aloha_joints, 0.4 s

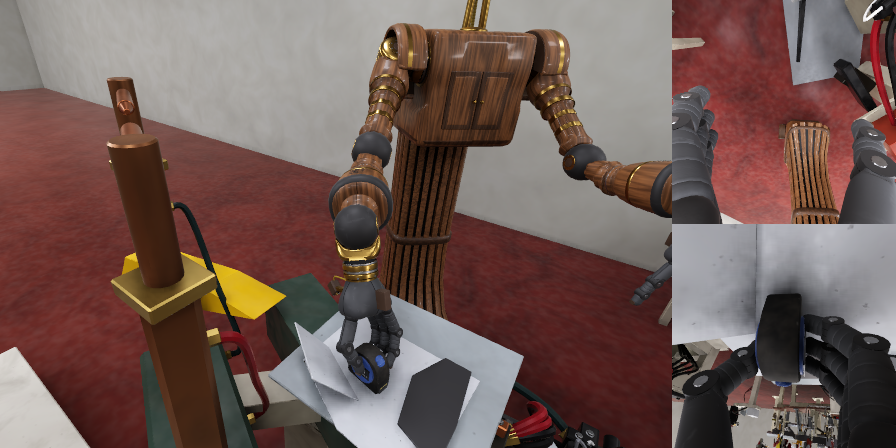R joints 52 20 37 -157 69 40, 778 -443 46, 40 7 -91, -50 85 -15, 30, tips 0 -24 144, 23 24 147, 0 24 146, -23 24 146. L joints 48 0 55 0 -103 90, 699 237 65, 0 0 -100, 0 -100 0, 126, tips 0 76 145, 23 -74 147, 0 -74 147, -23 -74 147. Torso joints 891. Camera 1209 -582 553, -87 14 -48, 14 99 4
[0.845, 0.000, 0.956, 0.000, -1.801, 1.571, 1.00, 0.000, 0.076, 0.145, 0.023, -0.074, 0.147, 0.000, -0.074, 0.147, -0.023, -0.074, 0.147, 0.914, 0.350, 0.641, -2.733, 1.207, 0.691, 0.24, 0.000, -0.024, 0.144, 0.023, 0.024, 0.147, 0.000, 0.024, 0.146, -0.023, 0.024, 0.146, 0.891]

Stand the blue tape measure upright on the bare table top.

[0.843, 0.000, 0.959, 0.000, -1.802, 1.571, 1.00, 0.000, 0.076, 0.145, 0.023, -0.074, 0.147, 0.000, -0.074, 0.147, -0.023, -0.074, 0.147, 0.905, 0.353, 0.677, -2.733, 1.231, 0.702, 0.10, 0.000, -0.003, 0.136, 0.023, 0.009, 0.142, 0.000, 0.011, 0.142, -0.023, 0.010, 0.142, 0.891]
